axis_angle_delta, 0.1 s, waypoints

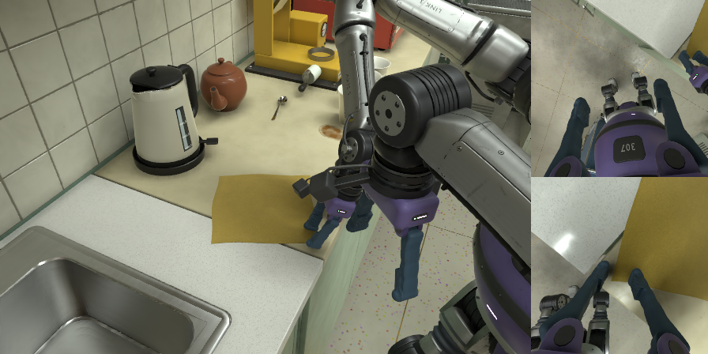R 415 -274 22, 33 -10 -94, -28 -96 0, 32. L 443 -40 224, 0 0 -100, 0 -100 0, 100. Camera 687 244 623, -25 -74 -62, -95 31 0

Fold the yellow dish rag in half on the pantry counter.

right position: 0.0 0.0 -0.7; rotation: 0.53 0.61 -0.58 0.7
left position: 0.0 0.0 0.0
